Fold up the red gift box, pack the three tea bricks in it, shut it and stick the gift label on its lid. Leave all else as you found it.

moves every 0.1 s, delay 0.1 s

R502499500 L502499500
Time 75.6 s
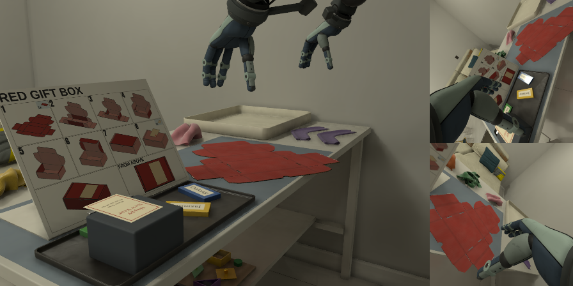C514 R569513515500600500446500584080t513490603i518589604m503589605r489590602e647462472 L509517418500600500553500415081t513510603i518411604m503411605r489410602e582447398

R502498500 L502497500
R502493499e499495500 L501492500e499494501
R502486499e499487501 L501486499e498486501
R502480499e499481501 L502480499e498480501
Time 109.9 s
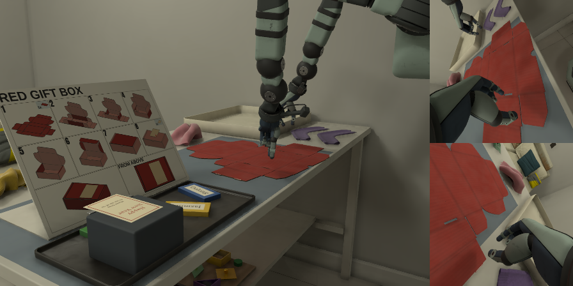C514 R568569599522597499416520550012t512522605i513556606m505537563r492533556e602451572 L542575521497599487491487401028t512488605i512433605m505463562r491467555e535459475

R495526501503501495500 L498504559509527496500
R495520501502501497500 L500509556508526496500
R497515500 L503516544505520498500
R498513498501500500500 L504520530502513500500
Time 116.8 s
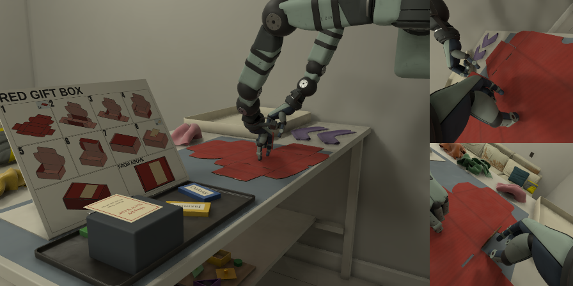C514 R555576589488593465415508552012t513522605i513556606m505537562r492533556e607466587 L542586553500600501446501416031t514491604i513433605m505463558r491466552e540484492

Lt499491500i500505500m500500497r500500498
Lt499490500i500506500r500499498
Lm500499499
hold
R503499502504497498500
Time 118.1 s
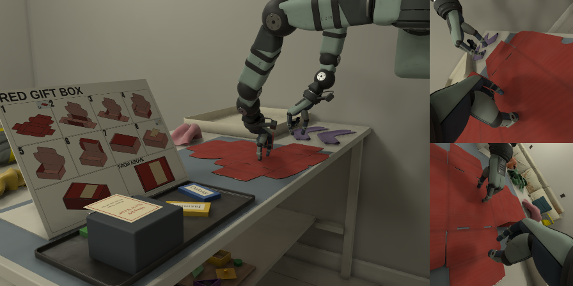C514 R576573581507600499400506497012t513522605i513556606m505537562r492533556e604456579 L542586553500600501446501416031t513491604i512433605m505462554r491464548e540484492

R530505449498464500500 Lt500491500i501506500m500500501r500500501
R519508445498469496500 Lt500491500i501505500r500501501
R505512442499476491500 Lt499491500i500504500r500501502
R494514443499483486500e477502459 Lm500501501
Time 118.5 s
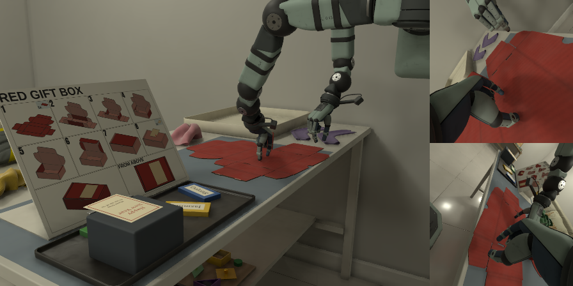C514 R589574560506600501415505448012t513522605i513556606m505537562r492533556e601460577 L542586554499600501446501416032t514492604i513434605m505462554r491464548e540484492

R486514447500489485500e485502470 Lt499490500i500504500
R485515462501494488500e492507486 Li501505500
R489518482501497493500e496515500 Lt500490500i501507500
R492517498500499497500e500517510 Lr500500499
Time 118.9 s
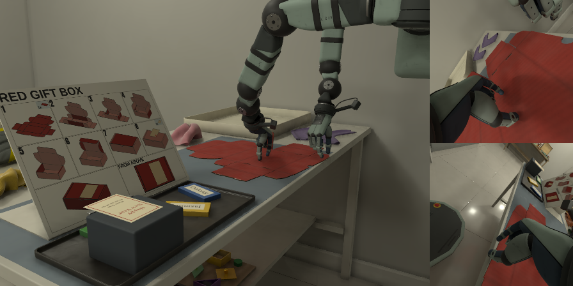C514 R586581538525597504428521433012t513522605i513556606m505537562r492533556e594462564 L541586553500600501446501416030t514491604i513432605m505463555r491465549e541484493

R492512506e502513512 Li500506500m500499499
R492507508e503508510
R492504508
R493503507i499502500
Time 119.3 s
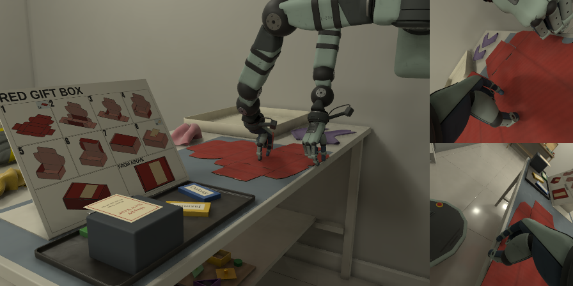C514 R582586538527596504430522433011t513522605i513555605m505537562r492533556e594467568 L542586553499600501446500416031t514491604i513433605m505462554r491465548e540484493

R496502505
Ri498505501
hold
Ri497506501
R498502503505501506500 Lt500492500m500500501
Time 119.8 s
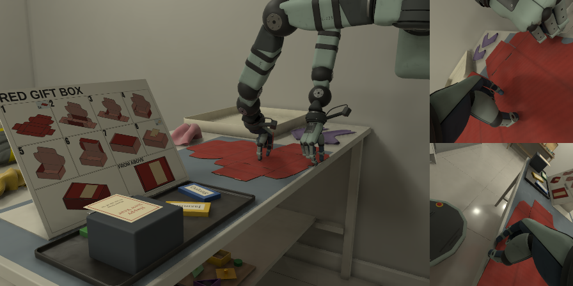C514 R581586539527596503430522432011t513522605i514554605m505537562r492533556e595468569 L542586553499600501446500416031t513491604i512433605m505462554r491465548e540484493

R499502501513501515500i497507501 Lr500500501
R501503500520500523500e497504495 Li501505500
R502504500525500528500i497509501e498519503
R503505501526501529500i497510502e497534505
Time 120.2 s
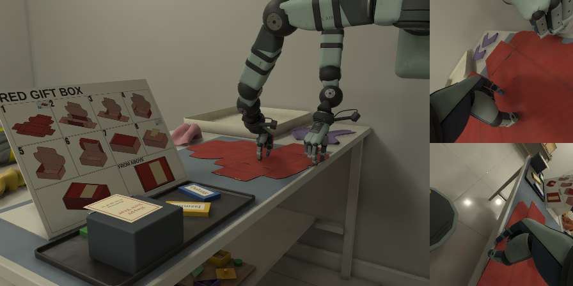C514 R582586538509598518426519436010t513522605i513552604m505537562r492533556e594467567 L542586553499600501446500416031t513491604i512433605m505462555r491465549e541484493

R502506502524500527500i497512502e494544496
R500504503518500521500i497512502
R497501504510500511500i497513502
R495496505
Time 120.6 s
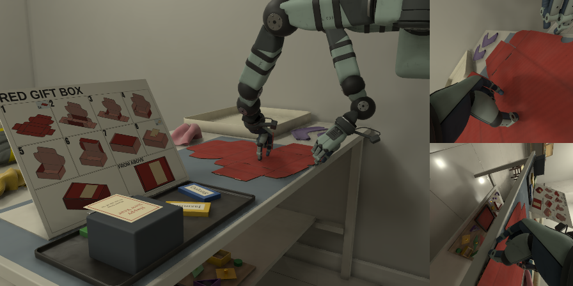C514 R583586538475584547420510440010t513522605i513553605m505537562r492533556e592482566 L542586553499600501446500416031t513491604i512433605m505462555r491465549e541485493

R494490506i497513502
R493489506 Lt500491500i501506500
Ri496513501 Lr500500499
Ri496513501 Lm500500499
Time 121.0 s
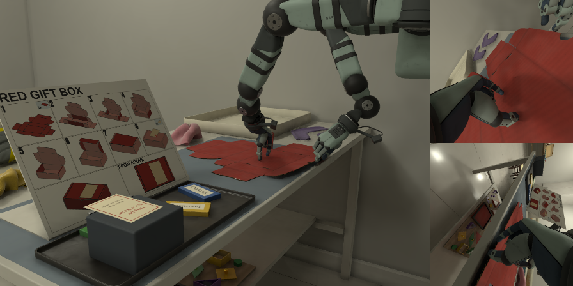C514 R583583538473583549421510440011t513522605i513555605m505537562r492533556e594482570 L542586553499600501446500416031t513491604i512433605m505462555r491465549e540484493

Ri496514501
Ri496514500
R493497506
R492491507i496515500
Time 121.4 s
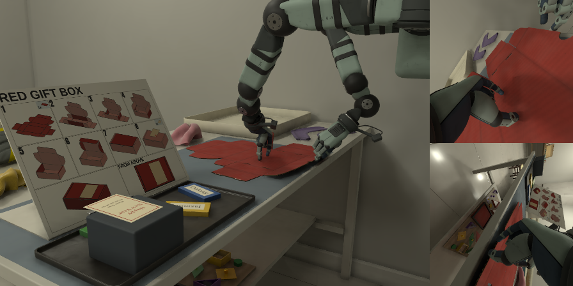C514 R583583538473582550421510440012t513522605i513556605m505537562r492533556e594482570 L542586553499600501446500416031t513491604i512433605m505462554r491465548e541484493

R493488507i499501500
R492485508i501491500
R490486509i502489500 Lt499490499i500507500
R488488511
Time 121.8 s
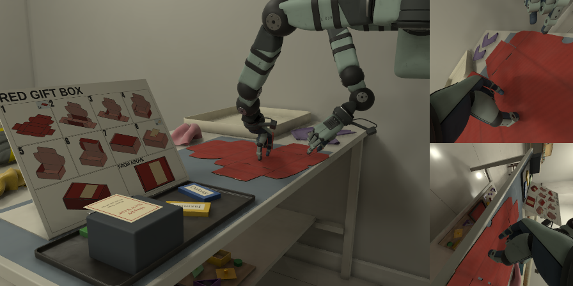C514 R579577541472582550420509441015t512522605i511563606m505536562r492533556e596477574 L541586553499600501446500416031t514491604i513433605m505462554r491465548e540484493

R487493511499499498500e503479501
R487498511495495496500e504478501 Li501506500
R488501511492491494500e508482507 Lt500491500i501505500
R487501510491489494500 Lt499492500m500500501
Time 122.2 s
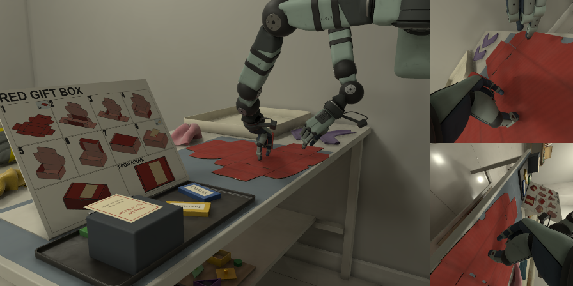C514 R574575546473585545423510437013t512522605i513558606m505536562r492533556e597468575 L541586553500600501446501416031t514491604i513433605m505462554r491465548e540484492

R488502510491490493500 Lt499493500i500504500m500501501r500500501
R486503512492493493500 Lm500501502
R483504514493496494500 Lt499492500i500504500
R483507514495498496500
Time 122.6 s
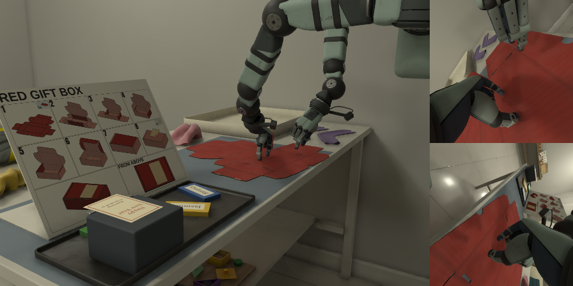C514 R568576550477592532433509427013t512522605i513558606m505536562r492533556e601464579 L541586553500600501446501416031t514491604i513433605m505463556r491465549e540484492

R485510513
R488513511
R490514509 Lt499491500
R493513506 Li501505500m500500499
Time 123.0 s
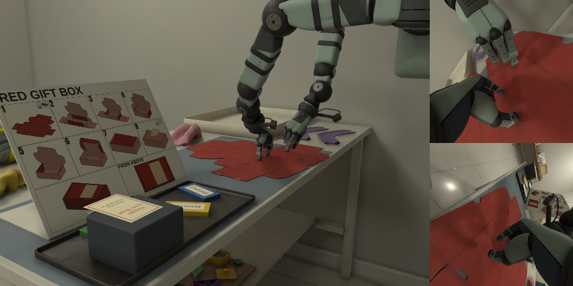C514 R563580555479594529434508426013t512522605i513558606m505536562r492533556e601466580 L542586553500600501446501416031t514491604i512433605m505463556r491465549e540484492

R495510504
R497506502
hold
hold
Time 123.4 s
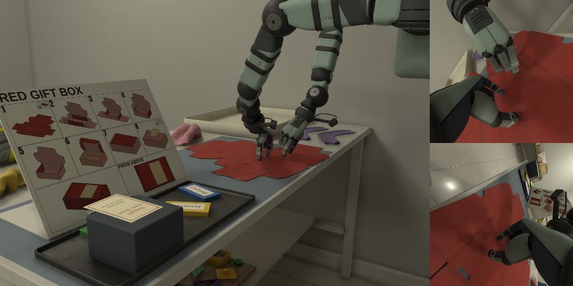C514 R561584556479594529434508426013t512522605i513558606m505536562r492533556e601471581 L541586553499600501446501416031t514491604i513433605m505463555r491465549e540484493

Li500506500
Lt499490500
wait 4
Lt500492500i501505500
hold
hold
hold
Lt499491500
hold
Li500506500
Lt499490500
Lr500500499
hold
Li501505500
hold
Lt500491500r500500501
hold
hold
Li500506500
Lr500500499
Lt499490500m500499499
R500499500
R503493498
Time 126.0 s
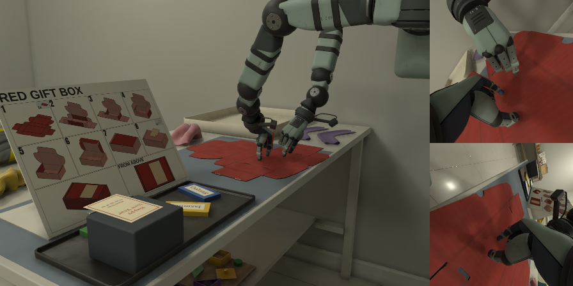C514 R561584556479594529434508426013t512522605i513558606m505536562r492533556e601471581 L541586553499600501446500416031t514491604i513433605m505463555r491465549e540484493

R506486495
R510483491
R512485488 Lt499491499i500505500
R514490487502500502500 Lm500501501r500500501
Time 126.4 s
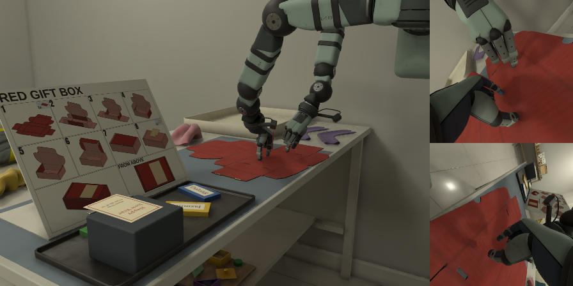C514 R564579554479594529434508426013t512522605i513558606m505536562r492533556e601465580 L541586553499600501446500416031t514491604i512433605m505462554r491465548e540484493

R515495486504501504500 Li501505500
R515500486506503505500 Lt500492500i501504500
R514503487507505504500 Lt500493500m500500501
R512506489506506503500 Lt499493500i500503500r500500501
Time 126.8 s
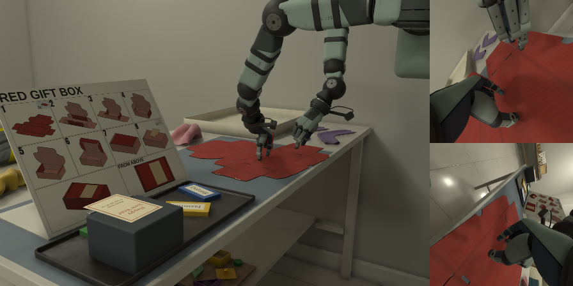C514 R570576548475591534432508427013t512522605i513558606m505536562r492533556e600464578 L541586553500600501446501416031t514491604i512433605m505463555r491465549e540484492

R509506492505505503500 Lm500500501
R505504496 Lt499492500i500504500
Li501505500
R500501500 Lt500492500
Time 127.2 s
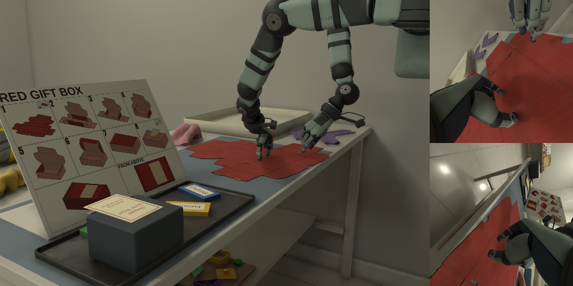C514 R574577544474587542427510433013t512522605i513558606m505536562r492533556e597468574 L541586553500600501446501416030t513491604i512433605m505463556r491465550e540484493

Lm500500499r500500499
R501501501500501499500 Lt499491500
R510502502496503496500
R521503503492504492500e510499516
R532505505487507487500e516499524
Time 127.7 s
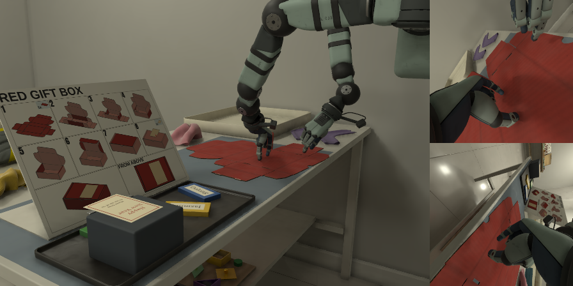C514 R575578544475587542426511433013t512522605i513558606m505536562r492533556e597468575 L541586553499600501446501416031t514491604i513433605m505463556r491465549e540484493

R539507505484509484500
R533510506484507484500
R522513507487505486500
R510516509490503489500
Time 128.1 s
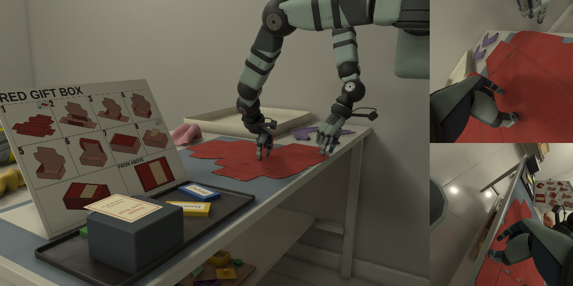C514 R592581546500597523422514439013t512522605i513558606m505536562r492533556e604468585 L541586553499600501446500416031t514491604i513433605m505463555r491465549e540484492

R502517509492501491500
R495513508495500494500
R492507508 Li500506500
R491503507
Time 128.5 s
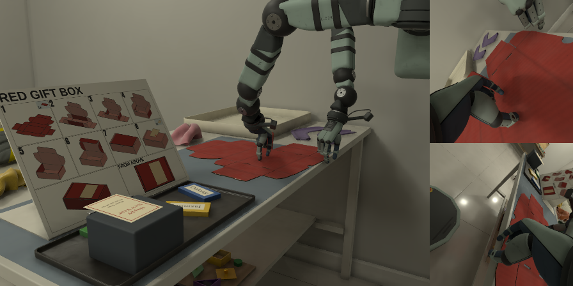C514 R594587549512599511422517440013t512522605i513558606m505536562r492533556e606471588 L541586553499600501446500416031t514491604i513433605m505463555r491465549e540484493

R492501506501500501500
R494501505508500510500 Lm500499499
R496502503515500518500
R498502502518501521500i498502500
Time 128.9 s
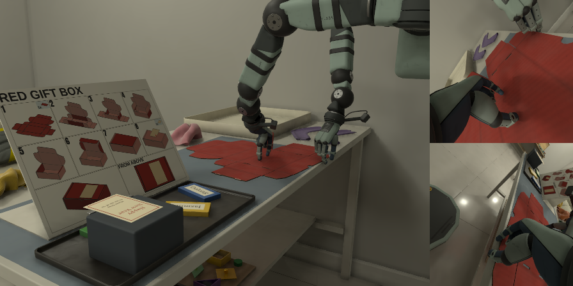C514 R592588550509599514422516439011t512522605i515555606m505536562r492533556e606473588 L542586553499600501446500416030t513491604i512433605m505463555r491465549e541485493

R498502501517501521500i497503500 Lt500492500i501505500
R498501502515501519500i497505500e510548507 Lm500501501
R497500503514501516500i497506500e515555505
R497500503512502514500i496507501e519560501
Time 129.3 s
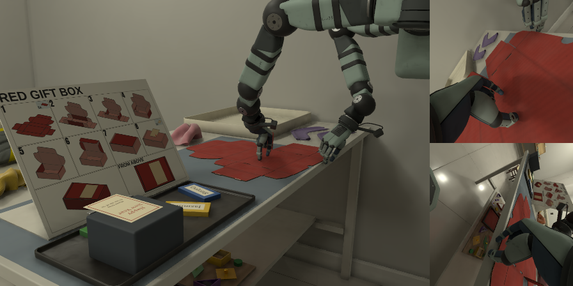C514 R593588549481592535419506441010t513522605i514552604m505537562r492533556e608488590 L542586553499600501446500416031t513491604i512433605m505463555r491465549e541484493

R497499506510502510500i495509501e520548500
R496496508i495510502e516523502
R494493508i495510502e511503507
R493490507i496512502e508494509
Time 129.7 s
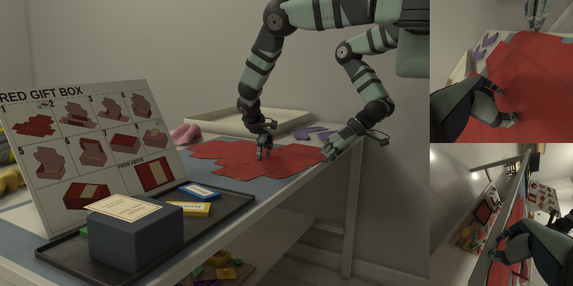C514 R593588549471584546418503442010t513522605i514552604m505537562r492533556e615506591 L542586553499600501446500416030t513491604i512433605m505463556r491465549e540485493

R493487506e507491508 Lt500493500i501504500
R492486505i495513501e506488509 Li501503501m500500501r500500501
R496490502i500499500e505492506 Lt499494500
R498495501i501494499 Lm500500502r500501502
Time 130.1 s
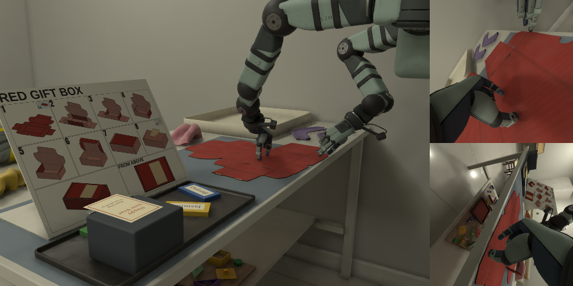C514 R591582552470583547418502443016t513522605i511564606m505537562r492533556e618502595 L541586554499600501446500416030t514491604i512433604m505463556r491465549e540484493

Ri501493499 Lt499495500i501502500
hold
Lt499496500i501501500m500500501r500500501
R498500497498499498500 Lm500500502r500500502
